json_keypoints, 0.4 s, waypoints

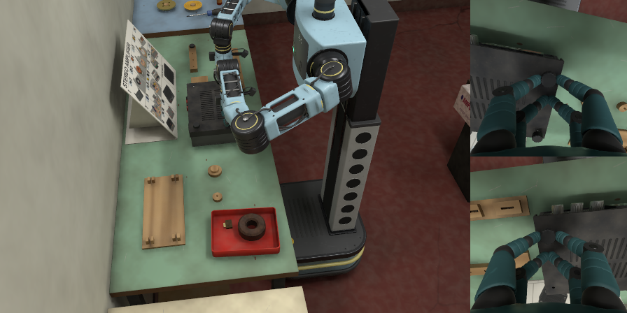R 351 -207 919, 0 0 -100, 9 100 0, 18, tips 18 -18 131, 19 17 131, -19 4 132, -19 -6 131. L 353 35 918, 0 0 -100, -16 99 0, 19, tips 19 17 131, 19 -18 131, -19 -7 130, -19 5 130. Base. Camera 428 1248 2030, -5 -68 -73, -99 11 -4
{"right": {"points": [351.1, -207.5, 1039.1, 349.5, -226.4, 919.0, 352.8, -188.1, 919.1], "thumb": [18.2, -18.0, 131.1], "index": [18.6, 16.6, 131.1], "middle": [-18.6, 4.3, 131.5], "ring": [-18.6, -6.5, 131.1]}, "left": {"points": [352.8, 34.4, 1038.0, 349.4, 54.1, 918.1, 355.7, 15.7, 917.9], "thumb": [19.0, 17.5, 130.7], "index": [18.6, -17.5, 131.0], "middle": [-18.6, -6.5, 130.5], "ring": [-18.6, 4.8, 130.4]}, "base": [0.0, 0.0, 0.000]}

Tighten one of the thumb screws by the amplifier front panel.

{"right": {"points": [339.0, -224.0, 1038.3, 327.9, -228.4, 918.3, 350.1, -219.4, 918.3], "thumb": [18.3, -10.0, 128.7], "index": [18.6, 2.6, 126.0], "middle": [-18.6, -9.8, 124.3], "ring": [-18.6, 7.3, 124.3]}, "left": {"points": [345.1, 16.4, 1038.5, 354.8, 24.1, 918.5, 335.5, 10.0, 918.4], "thumb": [18.8, 9.4, 128.0], "index": [18.6, -5.3, 126.5], "middle": [-18.6, 4.8, 125.2], "ring": [-18.6, -6.8, 124.7]}, "base": [0.0, 0.1, 0.000]}
